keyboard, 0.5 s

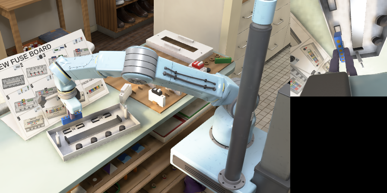R -291 866 1074, -1 100 0, 54 1 -84, 13. Base. Camera 948, -1 59 81, 100 1 0

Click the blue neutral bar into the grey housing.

> f13 x13
